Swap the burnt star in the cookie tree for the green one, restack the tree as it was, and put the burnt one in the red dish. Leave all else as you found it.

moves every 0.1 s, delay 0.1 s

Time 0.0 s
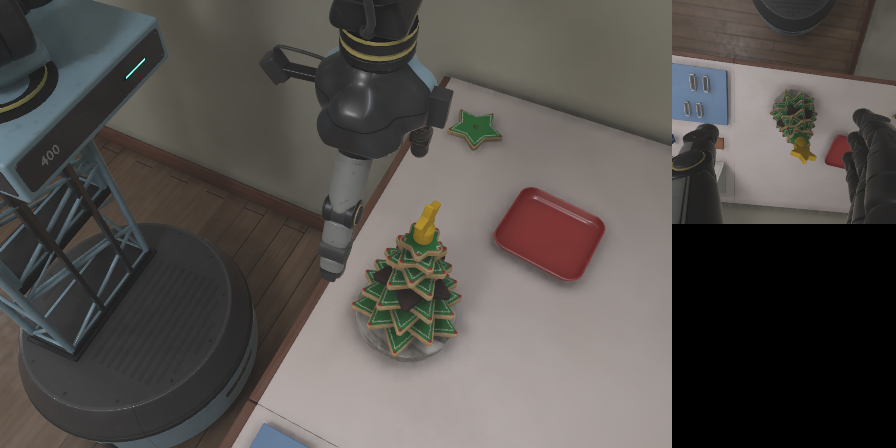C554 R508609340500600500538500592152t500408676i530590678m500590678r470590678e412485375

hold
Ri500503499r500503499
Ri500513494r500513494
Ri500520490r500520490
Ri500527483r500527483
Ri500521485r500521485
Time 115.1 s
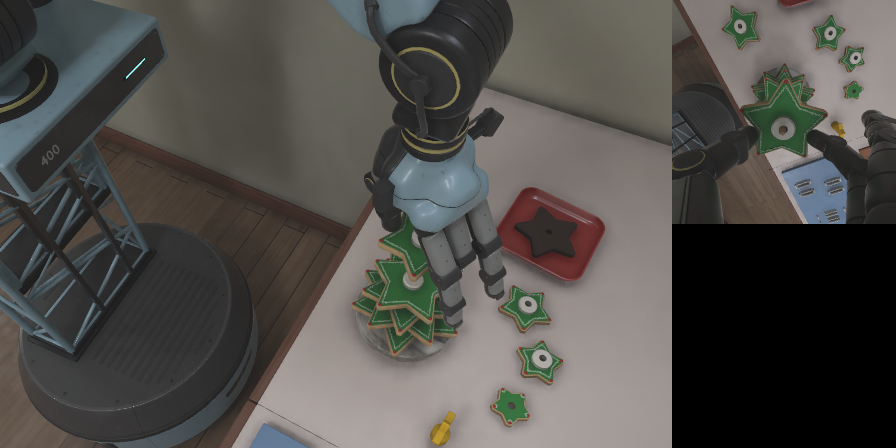C554 R524633340504600502560499420058t500457676i530599675m500538678r470595676e438495380

R499501501
R499503501
R499506501
R499508500
R499510500
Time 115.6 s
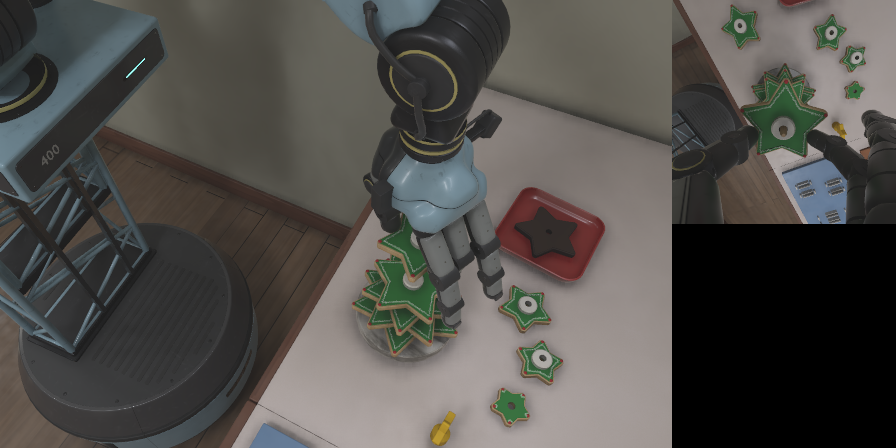C554 R523634341504600502560499420058t500457676i530599675m500538678r470595676e438495380

R500512500
R500513500
R500512500
R500512500
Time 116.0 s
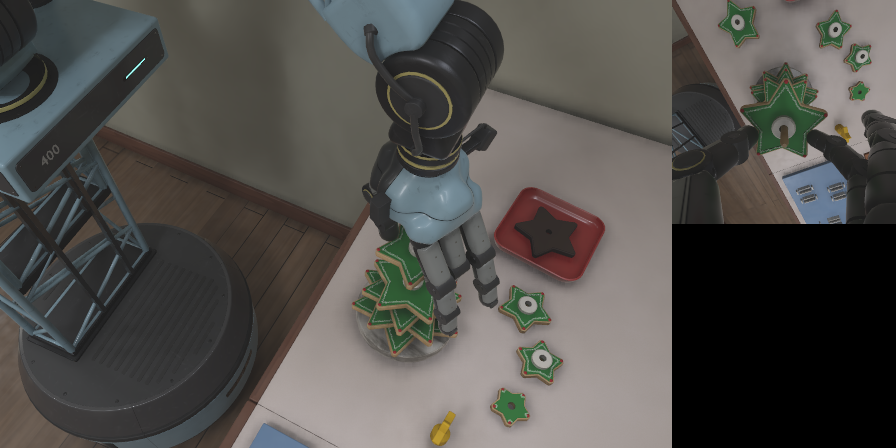C554 R523639341503600502560500420058t500457676i530599675m500538678r470595676e441497379

R500513500
R500513500
R500512500
R500512500
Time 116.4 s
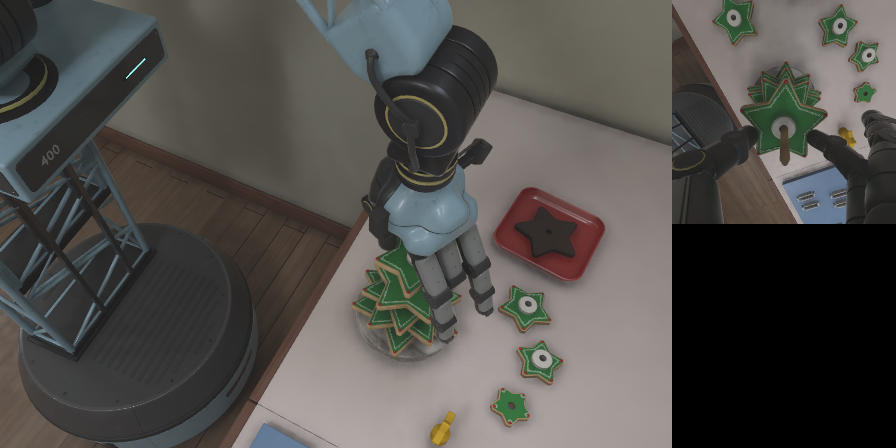C554 R523644341503600502560500420058t500457676i530599675m500538678r470595676e444498378

R499512500
R500511500
R500509500
R500507500
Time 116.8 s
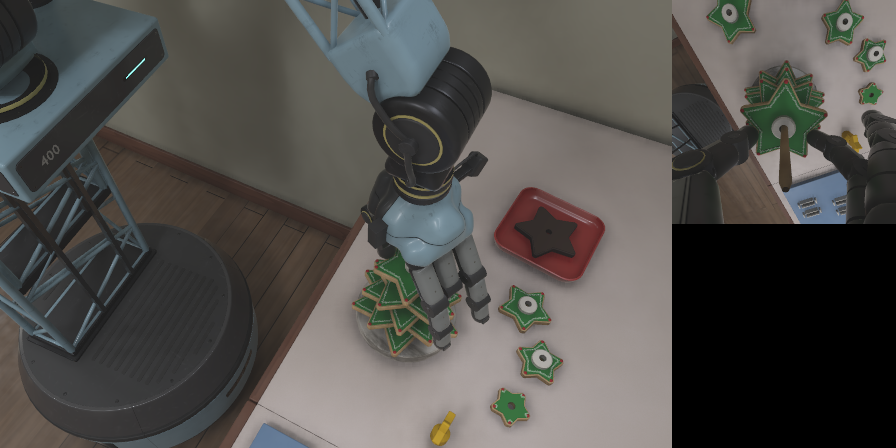C554 R523650341503600502560500420058t500457676i530599675m500538678r470595676e446500377

R500505500
R500504500
R500504500
R499503499
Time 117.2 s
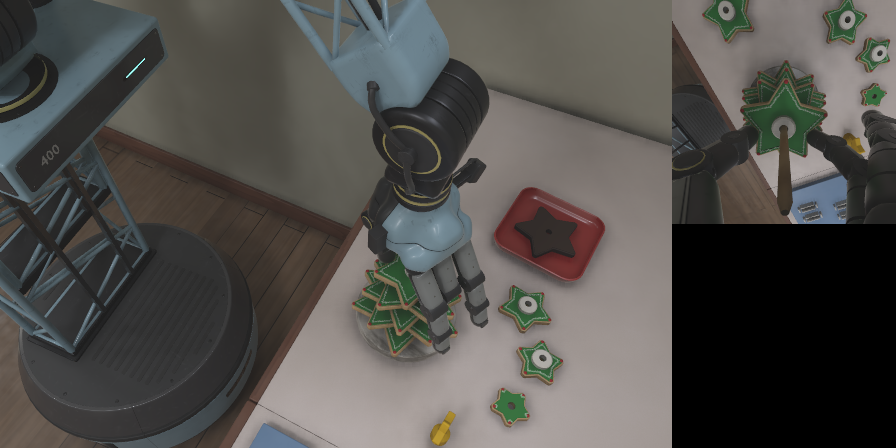C554 R524652341504600502560499420058t500457676i530599675m500538678r470595676e448502376

R500502499
R500501500
hold
hold
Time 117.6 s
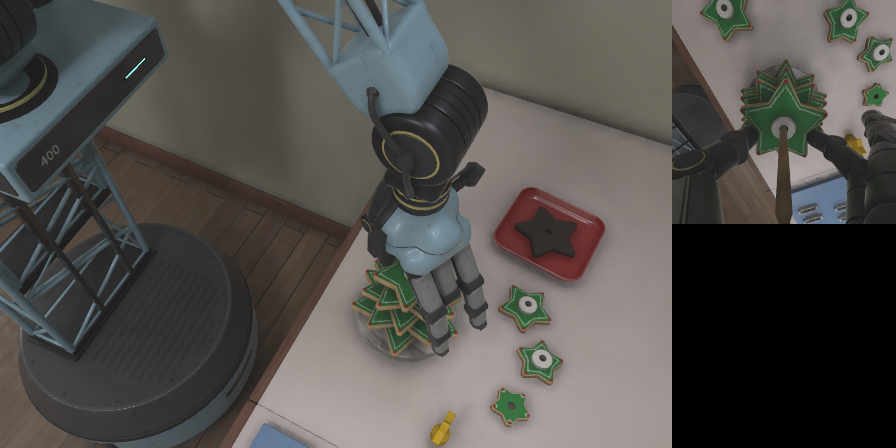C554 R524653341504600502560499420058t500457676i530599675m500538678r470595676e448502376

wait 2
R500500500
R500501500t500508499m500488498
Rt500503500m500496500
Rt500499500m500501500
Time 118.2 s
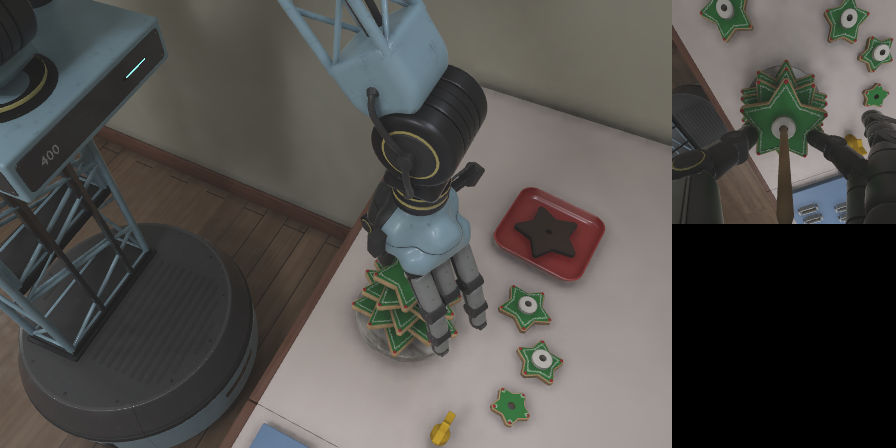C554 R524654341504600502560499420058t500457676i530599675m500538678r470595676e448502376

hold
Rt500499500
Rt500499500m500501500
Rt500497500m500503500
Rt500492500i500508495m500508500r500510495
Rt500491500i500515491m500509500r500519489
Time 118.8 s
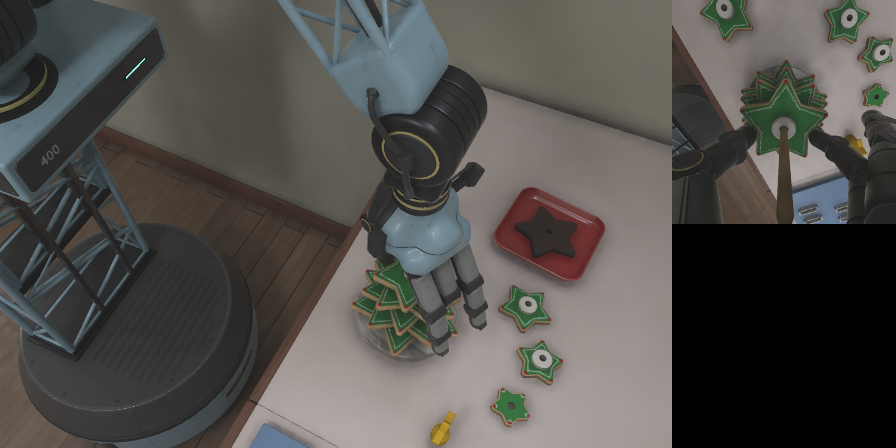C554 R524654341504600502560499420064t500454676i530599675m500542678r470596676e448502376

Rt500495500i500515490r500520488
Rt500499500i500513490m500503500r500517488
Ri500510492r500511492
Ri500509492r500508494
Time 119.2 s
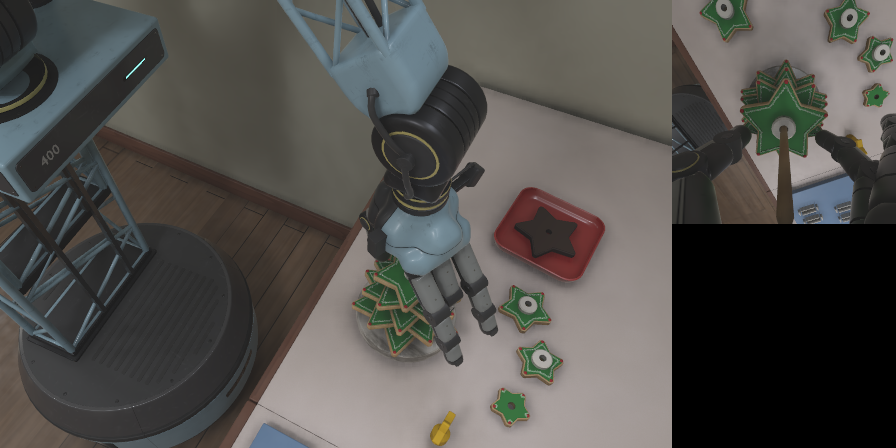C554 R524654341504600502560499420078t500448676i530616664m500549678r470618662e448502376

Ri500506495
hold
hold
R499497500
R499495500
